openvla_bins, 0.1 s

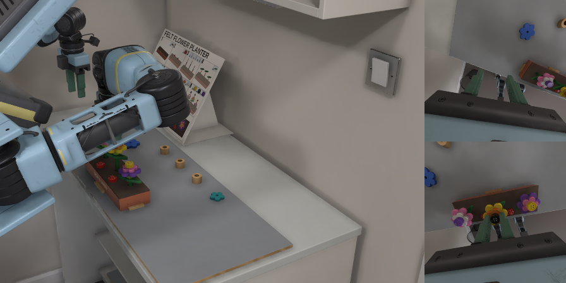R -257 -8 1459, -2 90 44, 54 38 -75, 20. L -405 -152 1642, -2 90 44, 65 35 -68, 50. Base. Camera 784, 1 -90 -44

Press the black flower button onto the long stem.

128 128 128 128 128 128 139 128 128 128 128 128 128 115 128 128 128
